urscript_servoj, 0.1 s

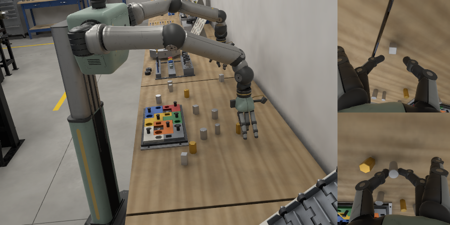R joints 94 3 -135 48 -55 31 -146, 680 -132 71, -1 0 -100, 34 -94 0, 17, tips 0 -19 144, 23 87 141, 0 16 146, -23 84 142. L joints 100 58 -130 57 -66 21 -144, 538 609 105, 0 0 -100, 57 -82 0, 42, tips 0 31 145, 23 -103 129, 0 -29 146, -23 -103 129. Torso joints 829. Base. Camera 694 -1444 772, -23 88 -42, 97 21 -9
servoj([1.6322, 0.0483, -2.3623, 0.8367, -0.9683, 0.5472, -2.5470]) # right
rq_move(221) # right
set_thumb([0.000, -0.019, 0.144]) # right
set_index([0.023, 0.087, 0.141]) # right
set_middle([0.000, 0.016, 0.146]) # right
set_ring([-0.023, 0.084, 0.142]) # right
servoj([1.7475, 1.0142, -2.2609, 0.9989, -1.1519, 0.3629, -2.5054]) # left
rq_move(170) # left
set_thumb([0.000, 0.031, 0.145]) # left
set_index([0.023, -0.103, 0.129]) # left
set_middle([0.000, -0.029, 0.146]) # left
set_ring([-0.023, -0.103, 0.129]) # left
set_torso([0.829])
set_base([0.000, 0.000, 0.0000])

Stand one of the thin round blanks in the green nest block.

servoj([1.6886, 0.0595, -2.3570, 0.8803, -0.9923, 0.5649, -2.5615]) # right
rq_move(251) # right
set_thumb([0.000, 0.005, 0.133]) # right
set_middle([0.000, -0.019, 0.126]) # right
set_ring([-0.023, 0.081, 0.144]) # right
rq_move(169) # left
set_thumb([0.000, 0.031, 0.144]) # left
set_middle([0.000, -0.030, 0.146]) # left
set_base([0.000, 0.000, -0.0001])
